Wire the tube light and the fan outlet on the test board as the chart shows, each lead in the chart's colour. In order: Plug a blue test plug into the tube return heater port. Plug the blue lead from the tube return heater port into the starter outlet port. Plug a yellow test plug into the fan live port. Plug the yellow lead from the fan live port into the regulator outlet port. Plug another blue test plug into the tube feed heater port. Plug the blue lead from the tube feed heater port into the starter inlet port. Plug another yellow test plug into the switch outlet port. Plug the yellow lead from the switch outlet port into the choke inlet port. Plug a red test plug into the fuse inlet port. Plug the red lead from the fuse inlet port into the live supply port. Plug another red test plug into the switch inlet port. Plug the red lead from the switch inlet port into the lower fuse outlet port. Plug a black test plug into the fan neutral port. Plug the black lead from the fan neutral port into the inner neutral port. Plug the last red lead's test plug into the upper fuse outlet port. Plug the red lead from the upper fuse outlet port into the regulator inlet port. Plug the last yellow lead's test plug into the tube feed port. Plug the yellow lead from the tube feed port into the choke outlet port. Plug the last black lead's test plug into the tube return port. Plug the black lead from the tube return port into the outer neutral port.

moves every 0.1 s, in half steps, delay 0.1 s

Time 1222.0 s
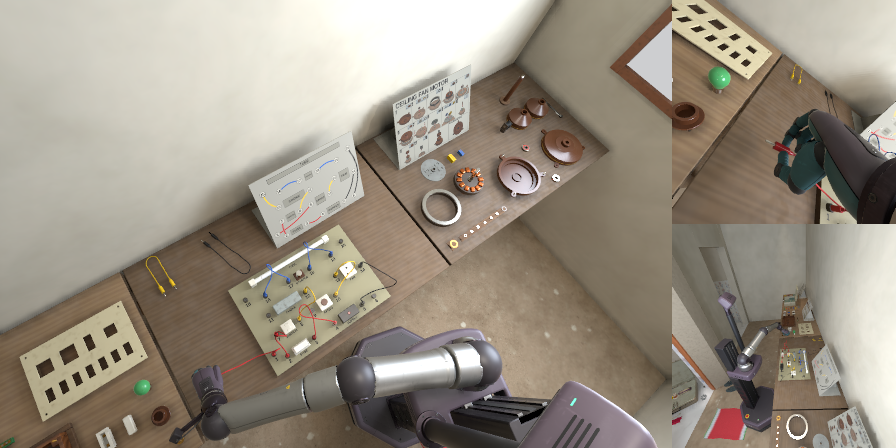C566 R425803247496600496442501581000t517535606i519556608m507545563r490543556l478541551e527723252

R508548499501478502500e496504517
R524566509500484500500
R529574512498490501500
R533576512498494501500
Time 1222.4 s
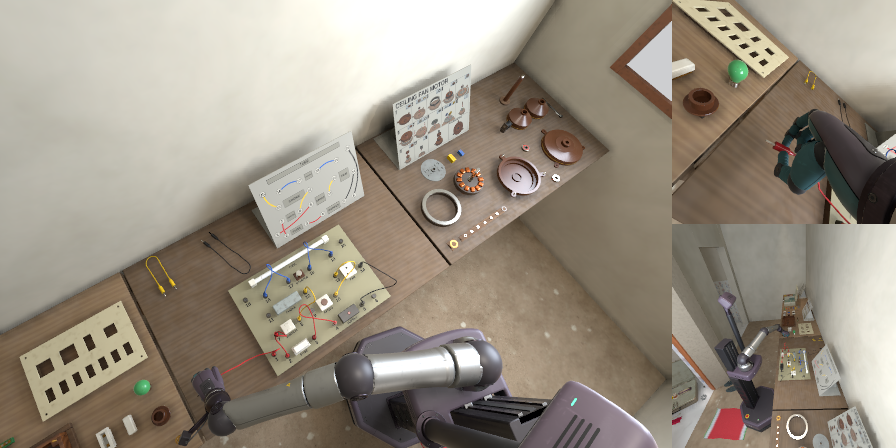C566 R427812247496600496433500574000t517535606i519556608m507545563r490543556l478541551e527722254

R534574514498496501500
R532566514
R530556515
R525540513
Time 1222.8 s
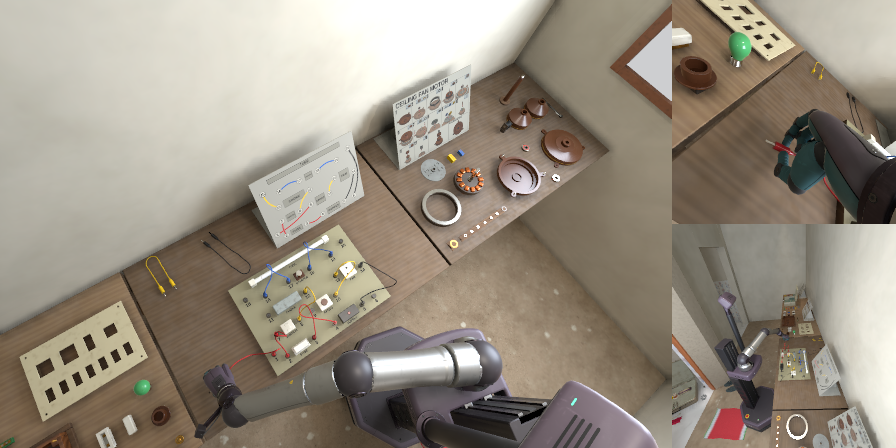C566 R432824249496600496432501573000t517535606i519556608m507545563r490543556l478541551e526723255

R520528511
hold
hold
hold
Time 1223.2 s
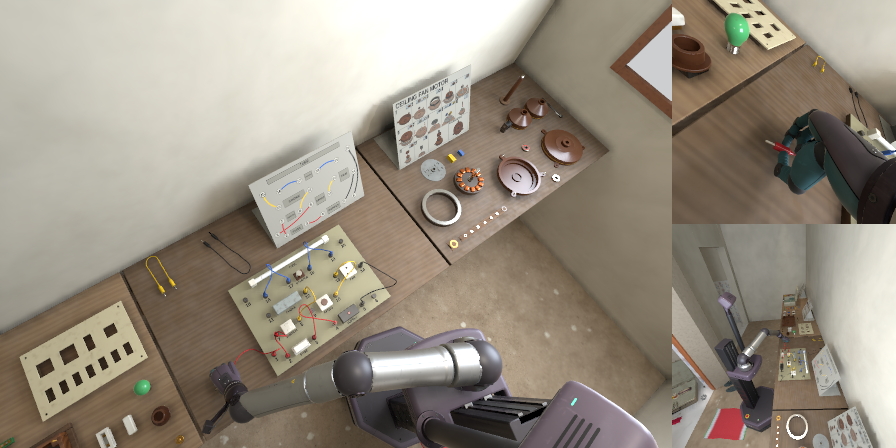C566 R434827250496600495432501573000t517535606i519556608m507545563r490543556l478541551e526724255

hold
R502500499
R502504499
R502508499502500499500
R503510501
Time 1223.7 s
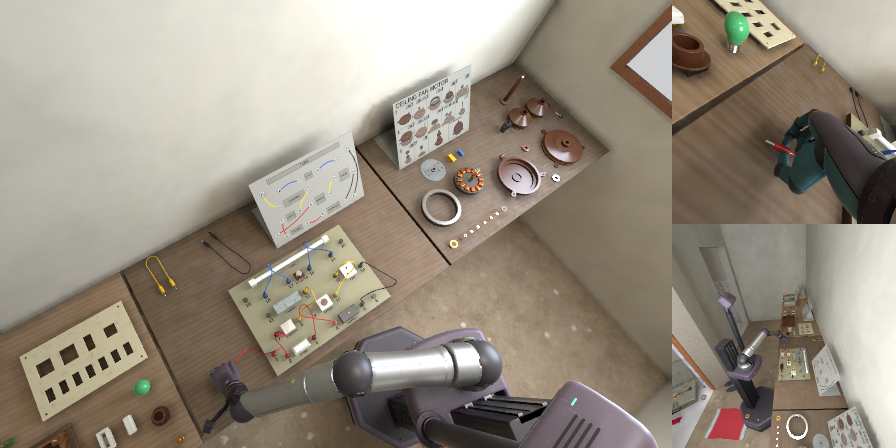C566 R434828250496600496432501573000t517535606i519556608m507545563r490543556l478541551e526724255

R503508501
R502508499
R502506499
hold
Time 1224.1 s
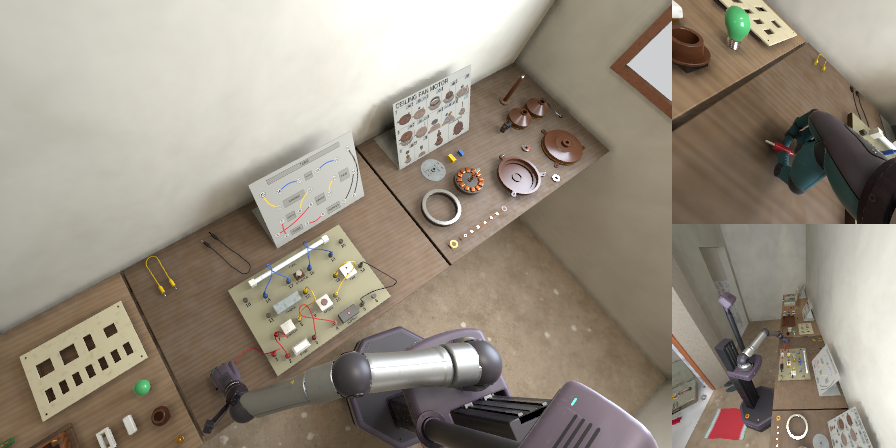C566 R434830251496600496432500573000t517535606i519556608m507545563r490543556l478541551e526726254

R503502501
hold
hold
hold
R504498498t502507497i501493496
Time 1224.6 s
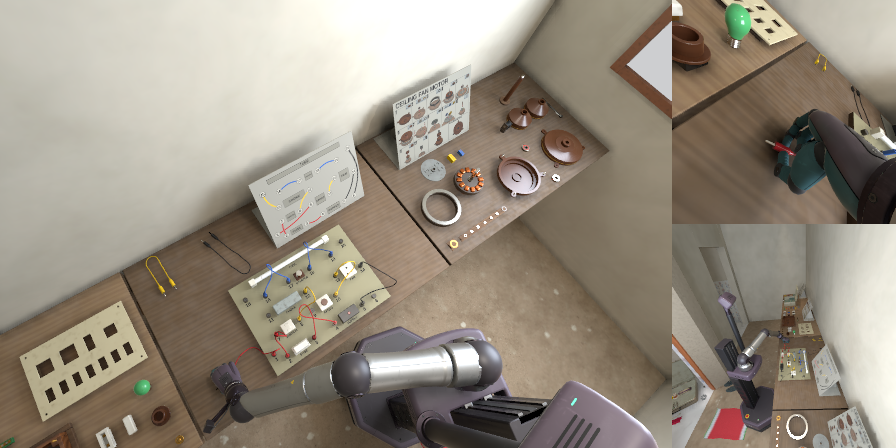C566 R434830251496600496432500573000t517535606i519556608m507545563r490543556l478541551e526726254

R504498498501500502500t500502499i500497499
Rt500499500i500501500
Rt500497500i500503500
R502498499497500503500t500496500i500505500
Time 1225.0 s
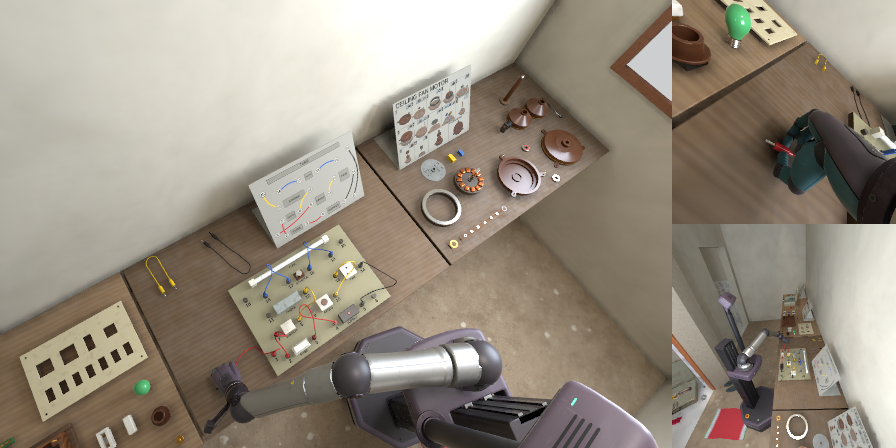C566 R434831251496600497432500573002t517534607i519558608m507545563r490543556l478541551e526726254

R503498501492500508500
R503498501487500514500t500499500i500503500m500500502r500499501l500499501
R505498502483500520500m500499505r500498504l501498503
R503496501479500522500i499501500m500500506r500499504l501498505
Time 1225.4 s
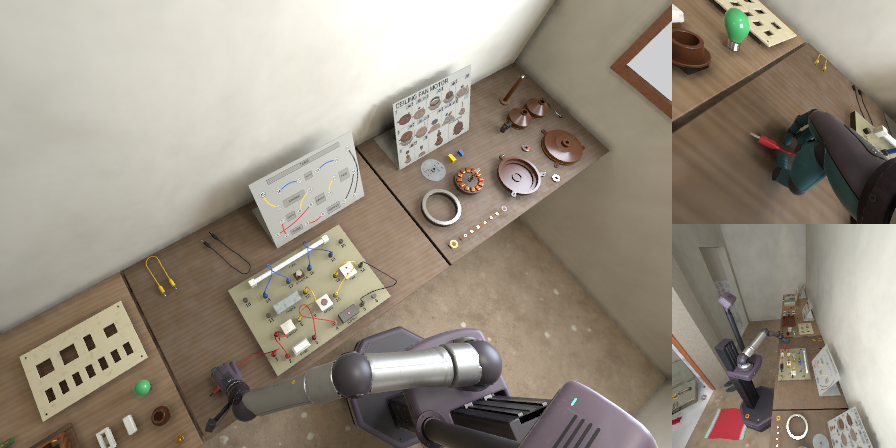C566 R434831250491599492432500573008t518531607i519562608m507545564r490542557l478541551e526723254

R504498500477500523500m499500506r500499503e506476498
R503498501477500523500m499500506r500499506
R504500500478500525500m500499505l500500502
R504500500480500524500
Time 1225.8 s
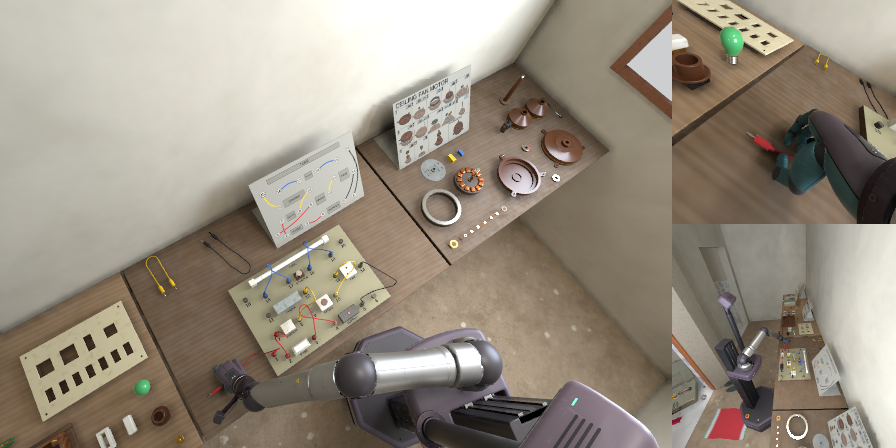C566 R433830250478595480432500573007t518531606i518563608m506544572r490540563l479539556e528719252

R504498500482500519500l500500502
R504498500486500513500l500500502e510506452
R504498500491500508500e507508466
R504500500l500500502
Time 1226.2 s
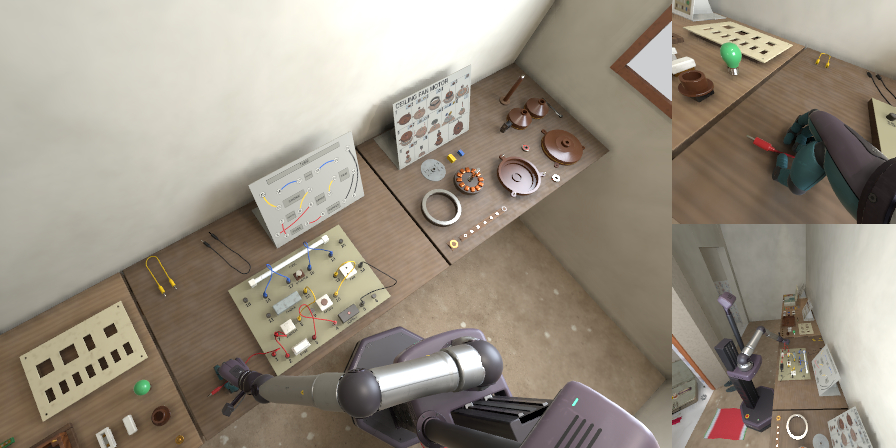C566 R433830250468590471432500573007t518531606i518563608m507543574r490540566l478539558e529719243

R504498500497500503500
hold
hold
hold
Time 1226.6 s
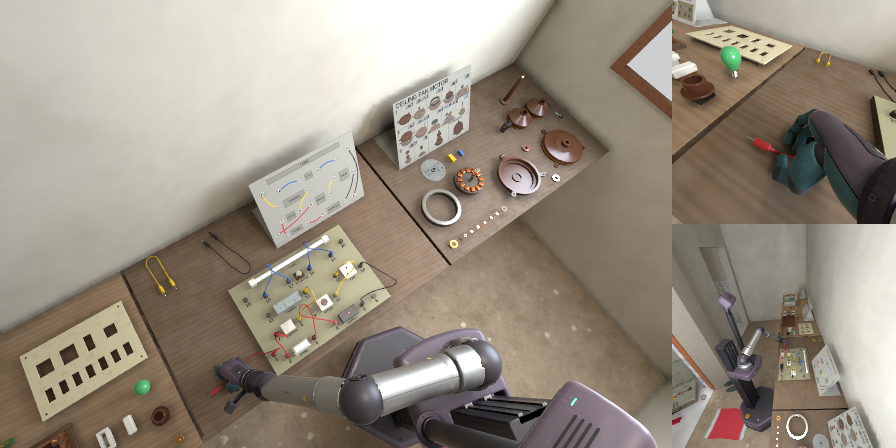C566 R433830250467589469432500573007t518531606i518563608m507543574r490540566l478539560e530719242

hold
R504494498
R501490497
R497484493500502500500
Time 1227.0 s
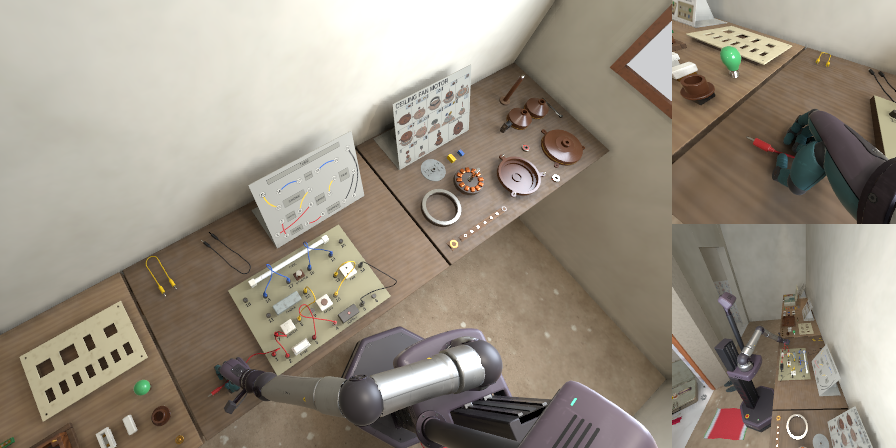C566 R433830250467589469432500573007t518531606i518563608m507543574r490540566l478539560e530719242

R493484488500504500500
R488488481
R487494480500504500500
R483500477500504500500
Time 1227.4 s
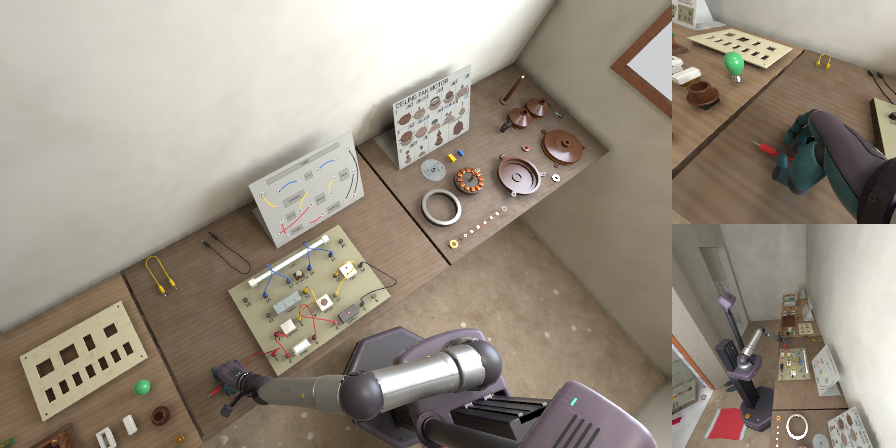C566 R431828247466589470433500574007t518531606i518563608m507543574r490540566l478539560e529718245

R484504478
R489508485
R494512492
R498514496
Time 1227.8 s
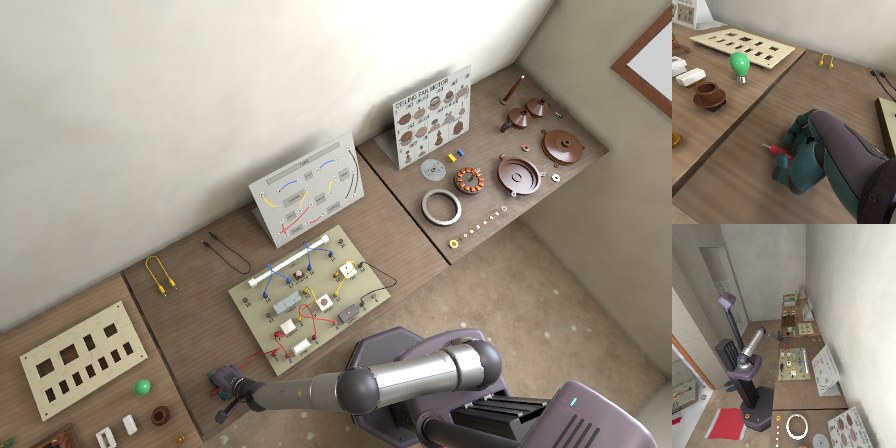C566 R428829244466589470434500575007t518531606i518563608m507543574r490540566l478539560e528720246

R501512497
hold
hold
hold
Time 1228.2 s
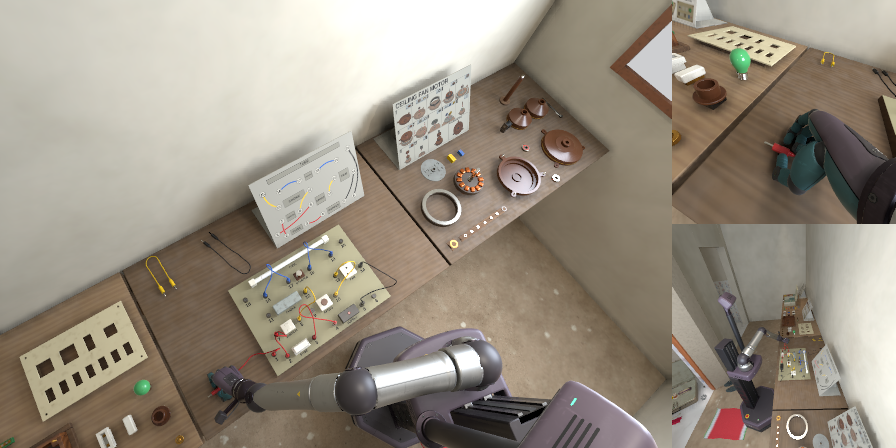C566 R428831244466589470434500575007t518531606i518563608m507543574r490540566l478539560e528723246

hold
R503500501
hold
R503502501
Rt500499500
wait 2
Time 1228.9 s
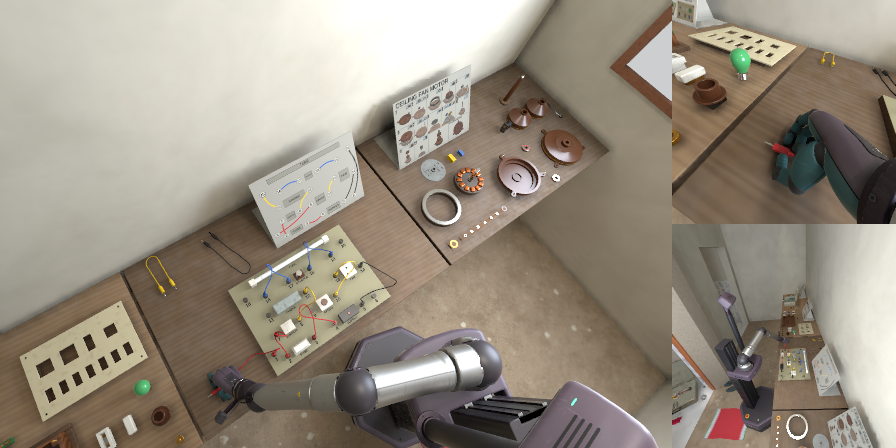C566 R428831244466589470434500575007t518531606i518563608m507543574r490540566l478539560e528723246

hold
Rt500504500i501495500
hold
Rt500504500
Rt499503500i500495500
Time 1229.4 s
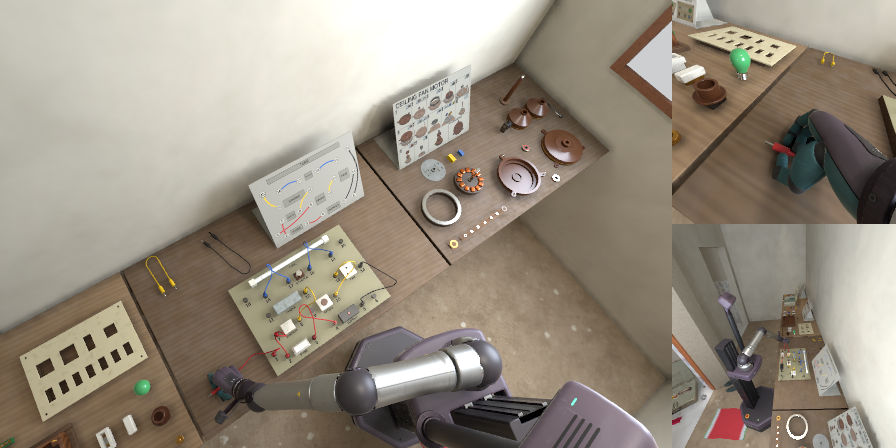C566 R428831244466589470434500575003t518534606i519559608m507543574r490540566l478539560e528723246

Rt500499499i500499499l501500499
Rt500502498i501496498m500500497r500501498l501500498
Rt500503498i501496498r500500497l501500497
Rm500500497
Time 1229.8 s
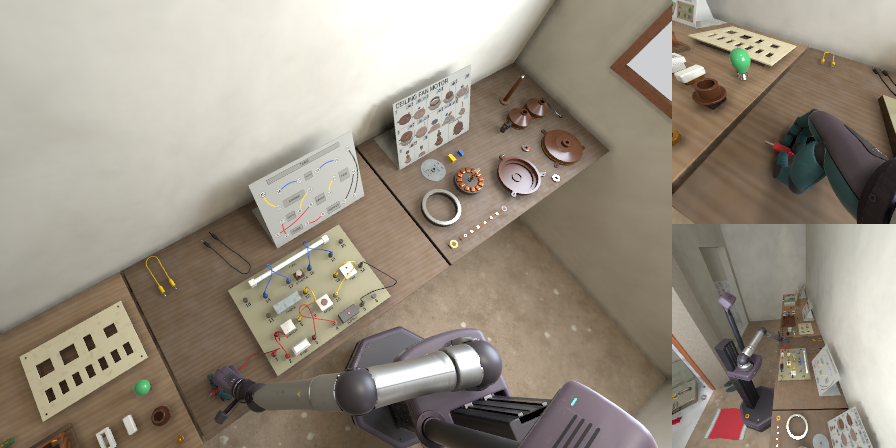C566 R428831244466589470434500575002t518534605i519557607m507543573r490540565l479539559e528723246

Rt500502500i500498500m500500497r500500497l500500497
R504502498i500497499m500500497r500500497
Rt500503499m500500497l500500498
Ri500496499m500500497r500501498l500501498
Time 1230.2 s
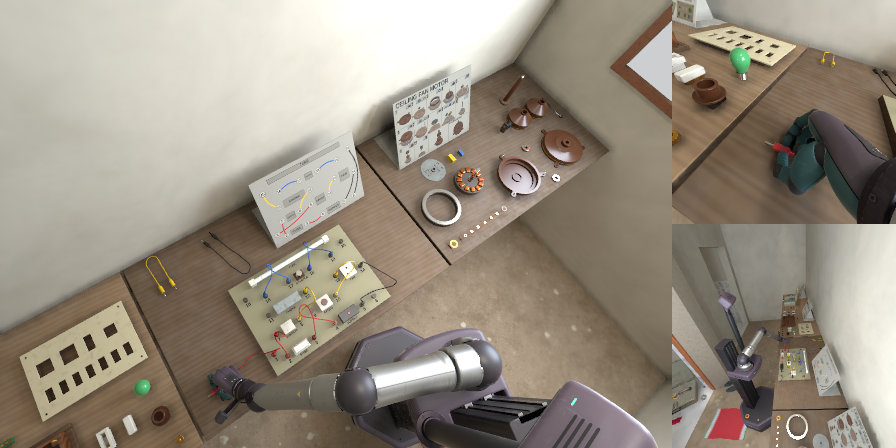C566 R428831244466589470434500575001t518534606i519557608m507544569r490540561l479539555e528723246

Rm500500497r500501498
Rl500501498
Ri501496498m500501498r500501498
hold
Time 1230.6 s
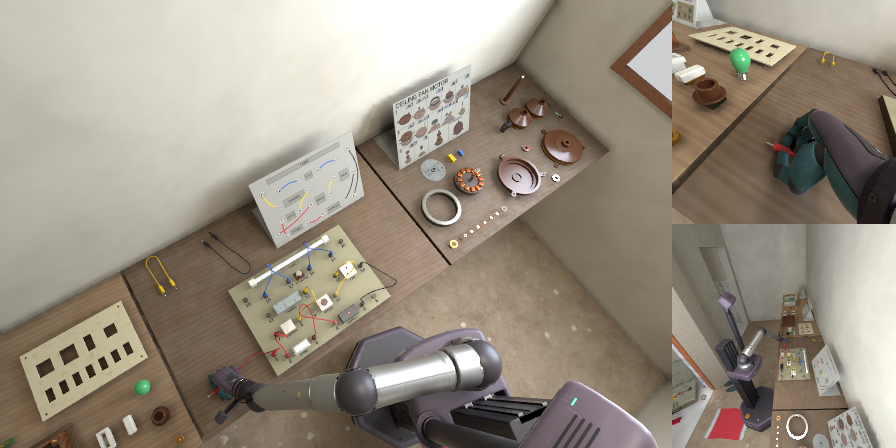C566 R428831244466589470434500575001t518534606i519557608m507544565r490541559l478540553e528723246

R503498501
R502496499
R504494498
R504488498t500502499i500497499r500501500
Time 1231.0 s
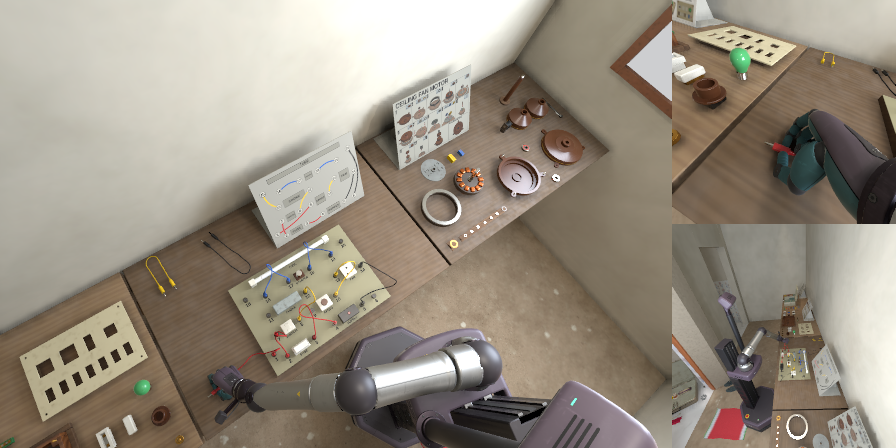C566 R428831244466589470434500575001t518534606i519557608m507545565r490542558l478540553e528723246

R502480499i500498499m500500502r500500501l500500501
R502476499r500500502
R501476502m500499503
R503482501l501500501
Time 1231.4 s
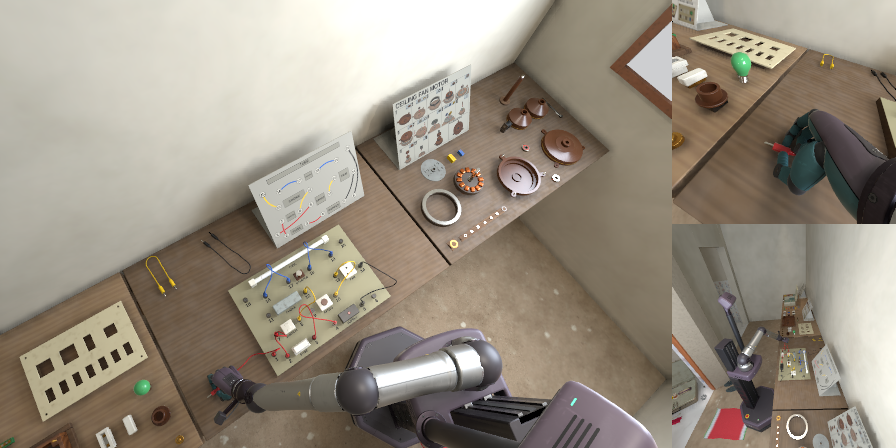C566 R428828244466589470434500575001t518534606i518557608m507544567r490542559l478540554e528720246

hold
hold
hold
R503492501i501496498r500500501
R503486501t500505498i501494497m500501499r500500499
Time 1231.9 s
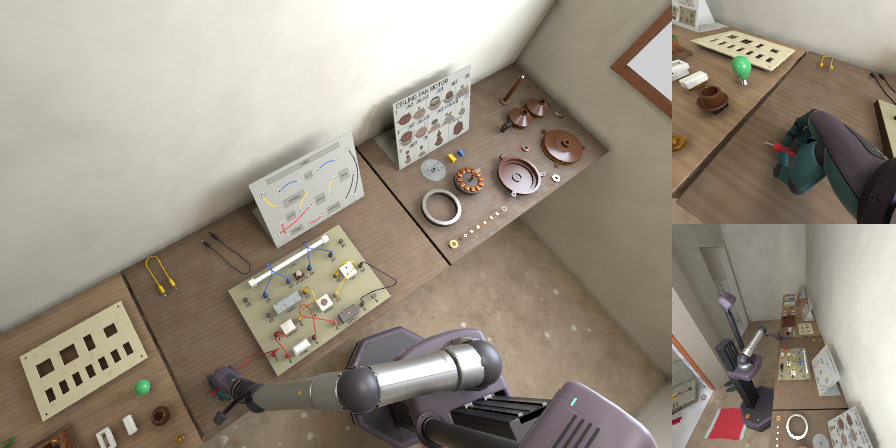C566 R428827244466589470434500575001t518534606i518557608m507543568r490542560l479540554e528719247

R503482501t500506498i501493497m500501498r500501498l500501498
R503480501m500500497
R502482499m500500497r500501497
R502486499t501507497l500500498
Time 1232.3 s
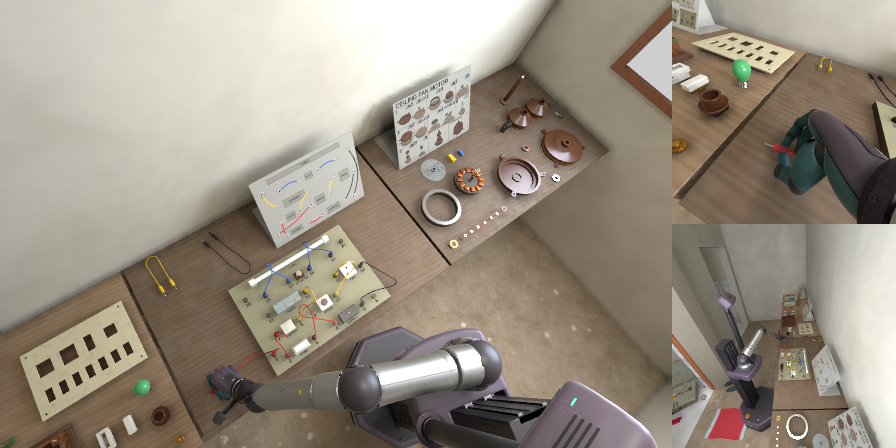C566 R428824244466589470434500575001t517534606i519556608m507544566r490542558l479541553e529718247

R502490499m500501498
R503494501
hold
hold
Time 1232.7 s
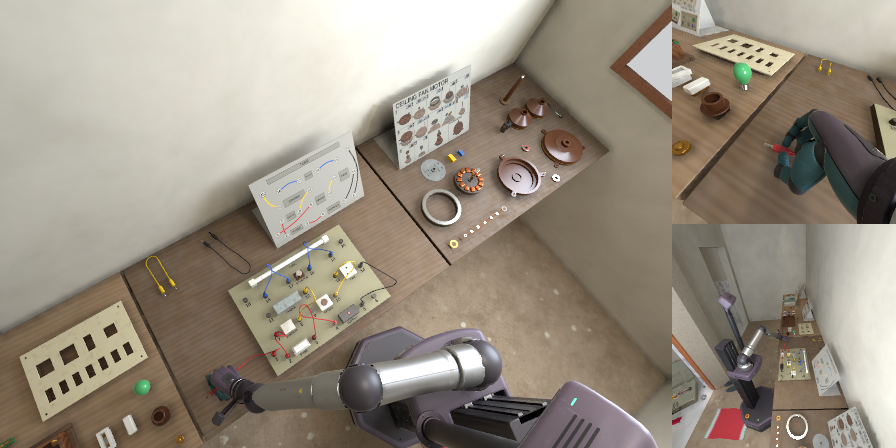C566 R428823244466589470434500575001t517535606i519556608m507545563r490543556l479541551e529716248

hold
R507486501505498496500
R512472503509494490500
R520454507516490482500
R527442506520484476500
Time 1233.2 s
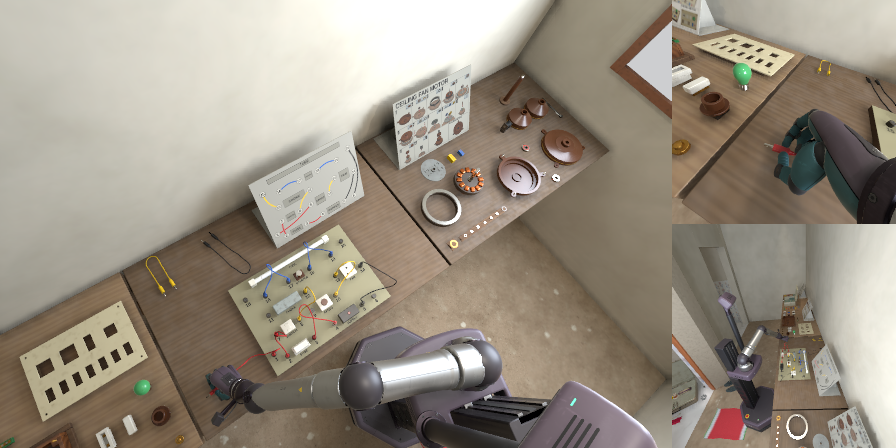C566 R429820244469591472433500574001t517535606i519556608m507545563r490543556l479541551e530713252

R529434507526480474500
R532432508526476474500
R534434509527472476500t502508496i501493496l500501500
R539438509526468480500i501494497
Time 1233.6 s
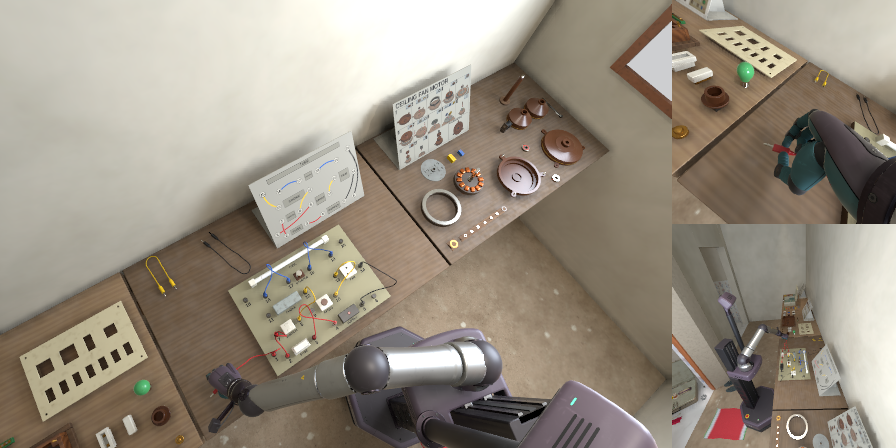C566 R434810246485597483425500566001t517535606i519556608m507545563r490543556l479541551e532705259

R541442509523466483500t502507497
R544446507522464486500
R544450505520462487500
R545454503519462490500
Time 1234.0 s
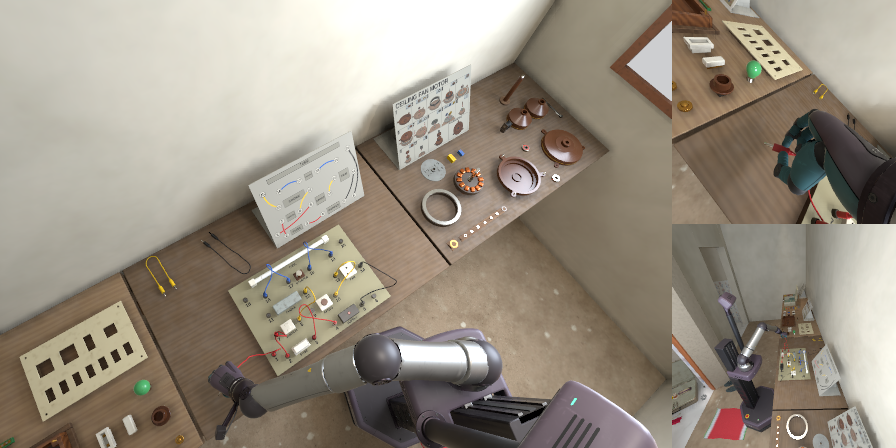C566 R440802248496600494415500553001t518535606i519556608m507545563r490543556l478542551e536699262

R545458503518460492500e530458529
R546460502517460493500
R546464502515458496500
R547466504514458496500
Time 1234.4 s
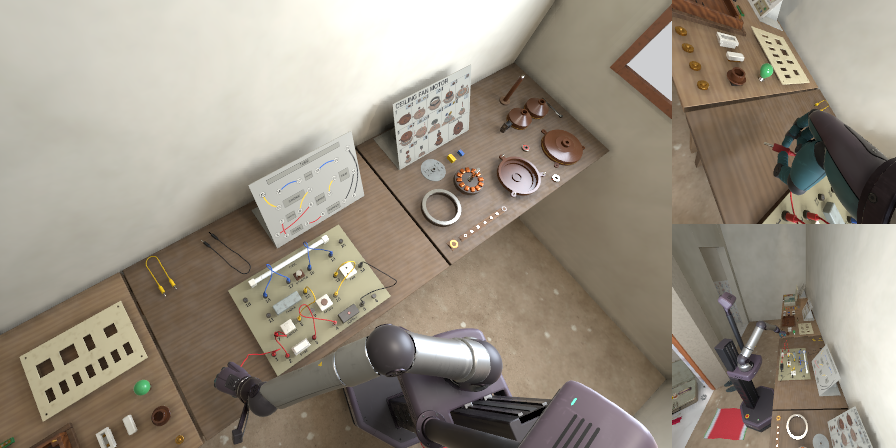C566 R448794249501600505404500530001t518535606i519556608m507545563r490543556l478542551e543689267

R545470504512456497500
R547470508510456498500
R548474510506456499500
R550476511504456500500
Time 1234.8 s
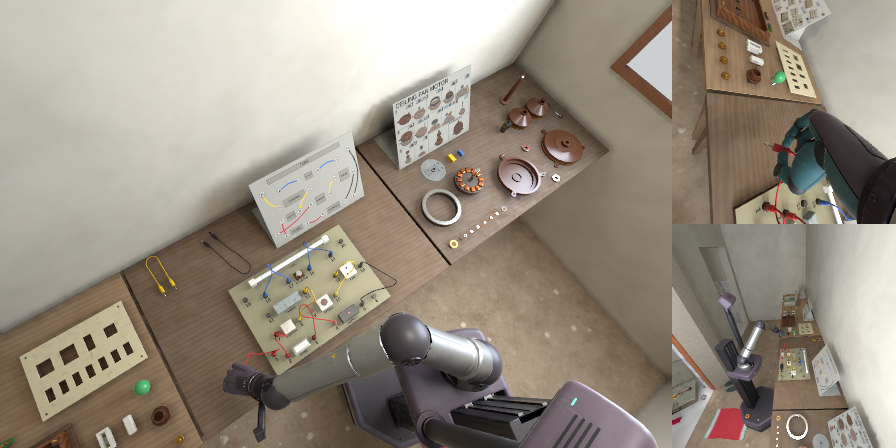C566 R455789250501599513400500505001t518535606i519556608m507545563r490543556l478542551e549682273

R554480514503456501500
R555480516503456501500
R555482518502456499500
R557484517502456499500t501508496i501493496
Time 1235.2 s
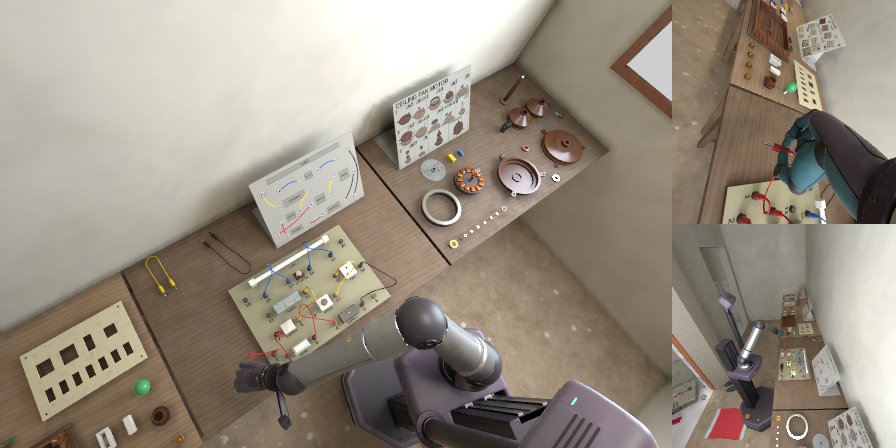C566 R464786252496599514402499479001t518535606i519556608m507545563r490543556l478542551e556678282

R557484517500456500500t501507497i501494497
R558486519500456500500t502509496i502492496
R556486519500456500500t502510495i502491495
R556486519500456500500t502511494i502490494
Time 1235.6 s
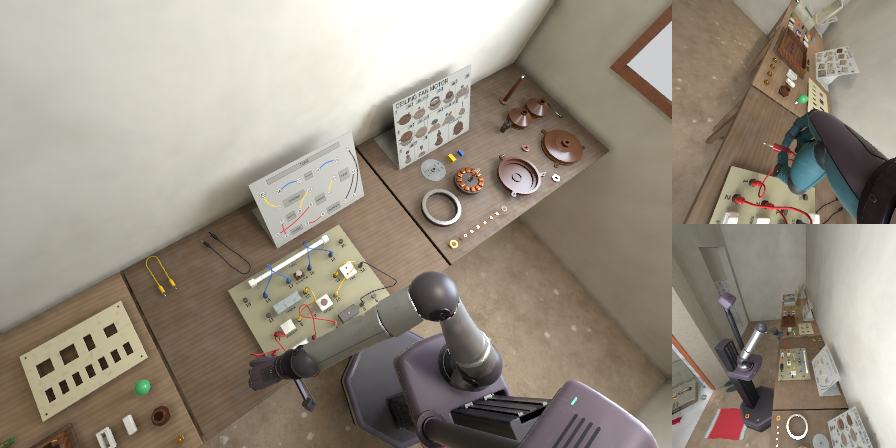C566 R473784255493599514410500456000t518535606i519556608m507545563r490543556l478542551e564679298

R556486519500454500500t502513493i502488493
R556488519501454502500t502514492i502487492
R554488520501454502500
R555490518501456502500
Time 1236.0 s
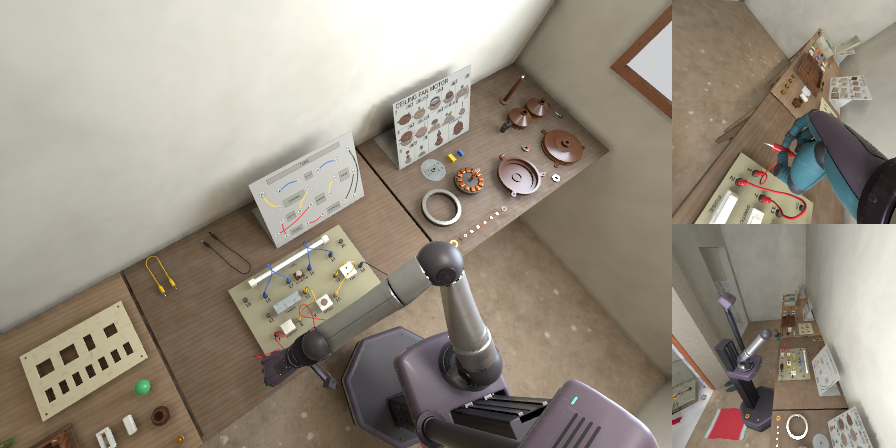C566 R482782259489599512425500434000t518535606i519556608m507545563r490543556l478542551e571687317

R553488517501456502500e543582595
R551490517502456504500
R546492522502456506500
R543492525503456507500
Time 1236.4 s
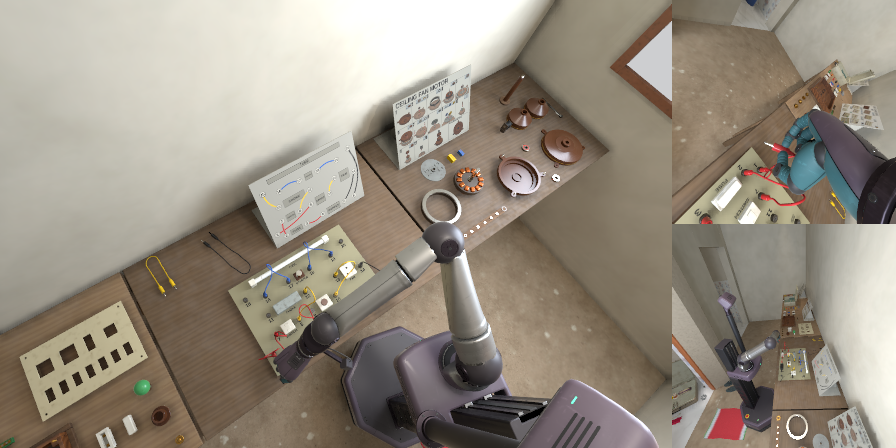C566 R490780262485598510444500417000t518535606i519556608m507545563r490543556l478542551e579700331

R541494530507456510500
R538494534506458513500t501510495i502491495r499501499
R535494537507458517500t501508496i501492496
R532494539505460517500t501506497i501494497
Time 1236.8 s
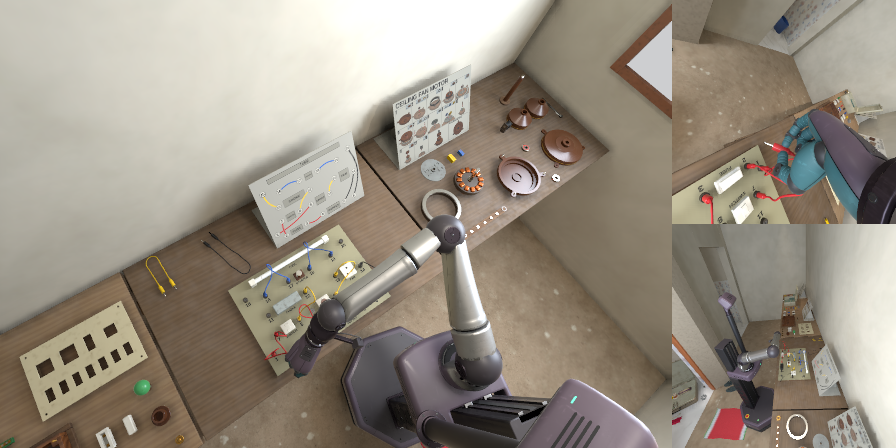C566 R496779267476597508466499406000t518535606i519556608m507545563r490543556l478542551e586711340

R532496543505462522500
R530498546503464523500
R530498550505464526500
R527498552504466529500
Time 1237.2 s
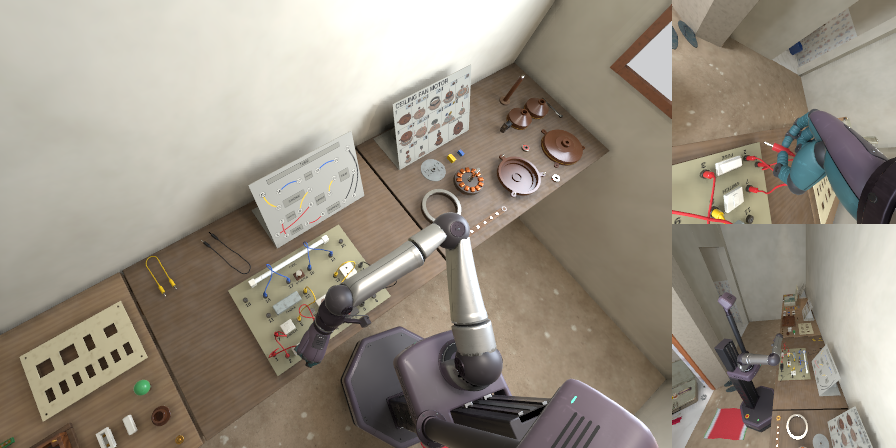C566 R500779274463593504487499401000t518535606i519556608m507545563r490544556l478542551e596722346

R525498554503470532500e570586527
R524500557500476535500
R521506559499480538500
R516512558498484540500
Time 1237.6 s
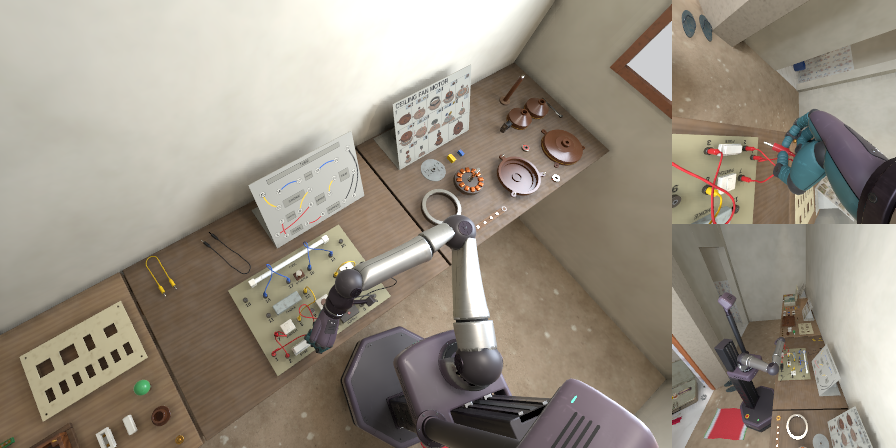C566 R503778282449586498503499400000t518535606i519556608m507545563r490544556l478542551e605733349

R511520556497486543500
R508524555497490543500
R506528554495492544500
R505530552495494544500
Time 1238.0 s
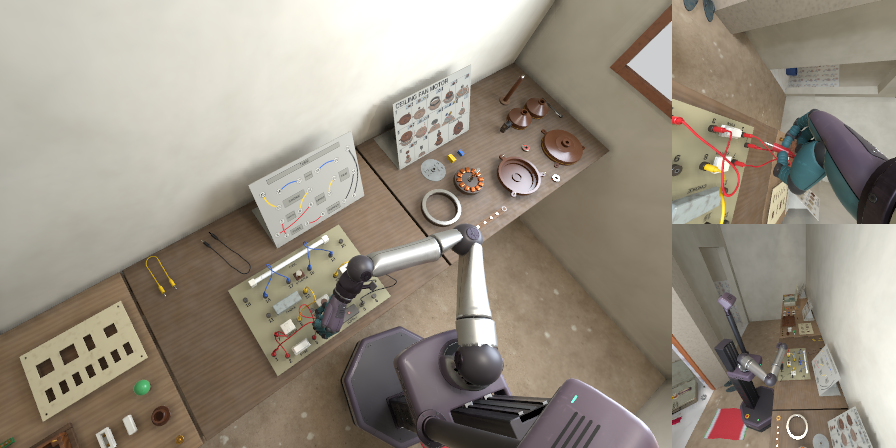C566 R504781293428569491512499401000t518535606i519556608m507545563r490544556l478542551e620755349

R503528547495496539500
R499526539497498534500
R497520529498498527500
R498514520498500520500
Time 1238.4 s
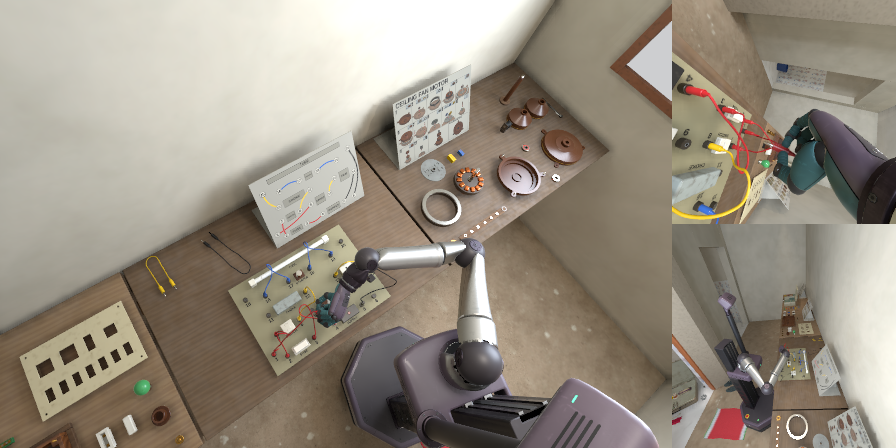C566 R504785300416553487514499401000t518535606i519556608m507545563r490544556l478542551e627768345

R500508511
hold
R503500501
hold
